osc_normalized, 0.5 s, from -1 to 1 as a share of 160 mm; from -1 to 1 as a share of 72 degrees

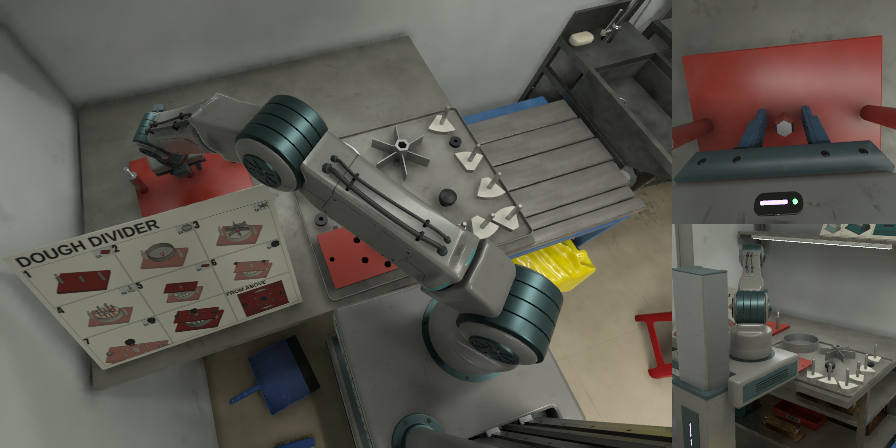R 623 459 42, 34 4 -94, 12 -99 0, 45. Base. Camera 26 272 809, 41 -14 -90, -29 -96 2

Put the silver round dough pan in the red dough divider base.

[-0.181, -0.049, 0.495, -0.003, 0.031, -0.038, 0.18, 0.000, 0.000, 0.000]
